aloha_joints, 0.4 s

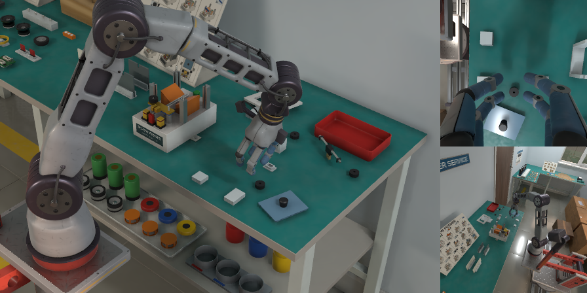R joints 41 18 103 11 70 -50, 696 -272 73, -2 26 -96, 100 7 0, 34, tips 18 -25 147, 18 25 147, -18 25 147, -18 -25 147. Torso joints 155. Base. Camera -389 -1053 1100, 62 51 -59, 64 -76 2
[0.720, 0.317, 1.801, 0.198, 1.223, -0.879, 0.27, 0.018, -0.025, 0.147, 0.018, 0.025, 0.147, -0.018, 0.025, 0.147, -0.018, -0.025, 0.147, 0.155, 0.000, 0.000, 0.000]

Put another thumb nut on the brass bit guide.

[0.731, 0.359, 1.822, 0.199, 1.162, -0.911, 0.27, 0.018, -0.025, 0.147, 0.018, 0.025, 0.147, -0.018, 0.025, 0.147, -0.018, -0.025, 0.147, 0.156, 0.000, 0.000, 0.000]
